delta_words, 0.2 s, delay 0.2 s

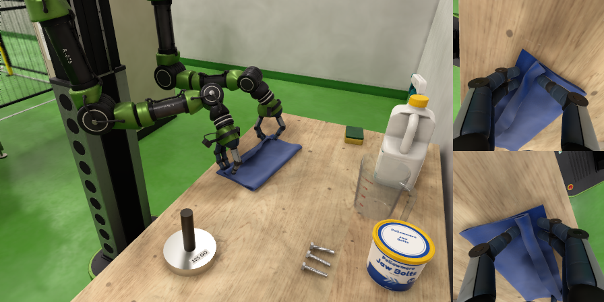R 5 581 848, 5 100 -3, -59 5 80, 28, tips 0 -23 145, 12 22 146, -12 22 146. L 162 580 1057, 5 100 -2, 98 -5 -20, 28, tips 0 23 145, 12 -22 146, -12 -22 146. Camera 606, 0 52 85, 100 1 0

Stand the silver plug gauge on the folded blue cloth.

R left 29 up 1 away 24 open 5t500497500i500503500m500503500 L left 29 away 23 tipaway 0 open 5t500503500i500497500m500497500
